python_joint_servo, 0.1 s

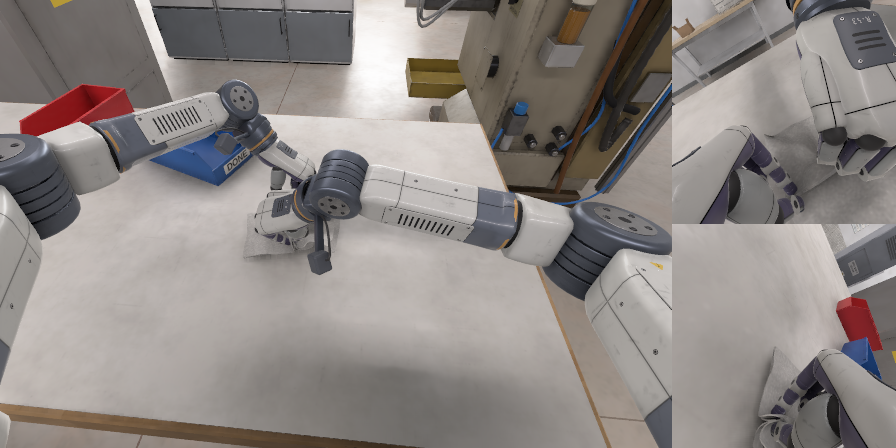R joints 73 13 -83 96 61 -55 -12, 516 131 13, 35 0 -94, 1 100 1, 0, tips 11 30 123, 18 42 122, 6 43 66, -10 41 59, -21 41 53. L joints 85 30 -94 62 128 -73 -63, 597 123 16, -19 0 -98, 0 100 0, 1, tips 18 -28 124, 18 -42 122, 7 -45 63, -10 -42 56, -22 -42 51. Torso joints 637. Base. Camera 126 5 485, 68 5 -73, 8 -100 0
right.servo_j([1.270, 0.235, -1.440, 1.671, 1.060, -0.955, -0.210])
right.gripper.move(0.000)
right.move_thumb(0.011, 0.030, 0.123)
right.move_index(0.018, 0.042, 0.122)
right.move_middle(0.006, 0.043, 0.066)
right.move_ring(-0.010, 0.041, 0.059)
right.move_little(-0.021, 0.041, 0.053)
left.servo_j([1.484, 0.527, -1.646, 1.079, 2.234, -1.275, -1.103])
left.gripper.move(0.001)
left.move_thumb(0.018, -0.028, 0.124)
left.move_index(0.018, -0.042, 0.122)
left.move_middle(0.007, -0.045, 0.063)
left.move_ring(-0.010, -0.042, 0.056)
left.move_little(-0.022, -0.042, 0.051)
torso.move(0.637)
base.move(0.000, 0.000, 0.000)

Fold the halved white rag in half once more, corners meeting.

right.servo_j([1.264, 0.233, -1.446, 1.658, 1.067, -0.951, -0.220])
right.move_thumb(0.020, 0.068, 0.105)
right.move_index(0.025, 0.012, 0.100)
right.move_middle(0.006, 0.043, 0.064)
right.move_ring(-0.010, 0.041, 0.057)
right.move_little(-0.021, 0.042, 0.051)
left.servo_j([1.470, 0.520, -1.649, 1.056, 2.233, -1.278, -1.120])
left.gripper.move(0.000)
left.move_thumb(0.021, -0.074, 0.103)
left.move_index(0.025, -0.011, 0.099)
left.move_middle(0.007, -0.044, 0.063)
left.move_ring(-0.010, -0.044, 0.055)
left.move_little(-0.021, -0.041, 0.052)
torso.move(0.636)
